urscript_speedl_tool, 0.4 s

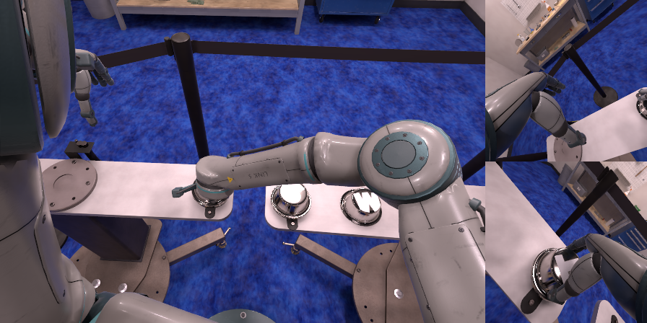R -92 649 384, 0 100 0, -23 0 97, 87, tips 15 -2 124, 24 100 120, 6 100 124, -8 31 77, -18 32 69. L -288 361 413, 0 100 0, 4 0 -100, 93, tips 15 10 122, 21 -103 119, 4 -105 123, -13 -106 119, -28 -102 98. Camera 697, 0 81 58, 100 0 0

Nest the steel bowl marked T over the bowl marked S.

speedl(in_tool([0.000, 0.002, 0.007, 0.00, 0.00, 0.00]), a=5) # right
rq_move(66) # right
set_thumb([0.000, 0.015, -0.001]) # right
set_index([0.000, -0.008, 0.001]) # right
set_middle([0.000, -0.011, -0.001]) # right
set_ring([0.000, -0.004, -0.014]) # right
set_little([0.003, -0.003, -0.018]) # right
speedl(in_tool([0.000, 0.000, 0.000, 0.00, 0.00, 0.00]), a=5) # left
rq_move(0) # left
set_thumb([0.000, 0.000, 0.000]) # left
set_index([0.000, 0.000, 0.000]) # left
set_middle([0.000, 0.000, 0.000]) # left
set_ring([0.000, 0.000, 0.000]) # left
set_little([0.000, 0.000, 0.000]) # left
